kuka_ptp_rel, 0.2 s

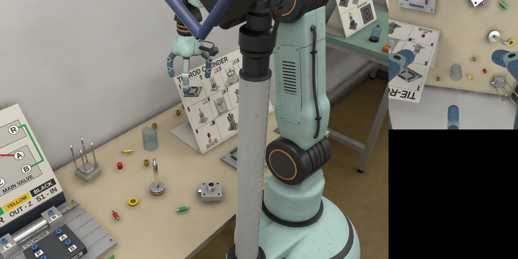R joints -4 2 105 -1 69 -73, 406 26 349, 0 -1 -100, 21 98 -1, 110, tips 0 -63 147, 54 31 147, -54 31 147. Torso joints 320. Base. Camera -405 609 916, 64 -47 -61, -60 -80 0

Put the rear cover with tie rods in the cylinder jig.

PTP_REL {A1 -5.23, A2 3.37, A3 -0.68, A4 -0.06, A5 -2.50, A6 10.48}
GRIP(80.0)
SET_thumb({thumb_x 0.0, thumb_y 8.2, thumb_z 1.2})
SET_index({index_x -19.4, index_y -11.8, index_z -0.8})
SET_middle({middle_x 19.4, middle_y -11.8, middle_z -0.8})
